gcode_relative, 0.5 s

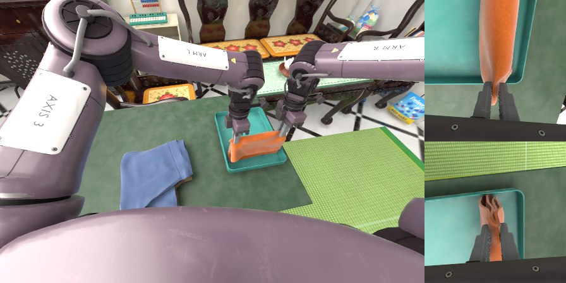R 478 -269 902, -18 -4 -98, -96 -21 19, 13. L 438 -80 902, -18 -4 -98, -96 -21 18, 10. Base. Head 2 58. Camera 126 0 1374, 53 2 -85, 4 -100 0

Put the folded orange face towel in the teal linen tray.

T1 G91 G1 X19.5 Y4.6 Z-14.7 A1.4 B-5.7 C0.0 S8.7
T2 G91 G1 X19.0 Y3.6 Z-14.9 A1.3 B-5.5 C0.1 S7.1
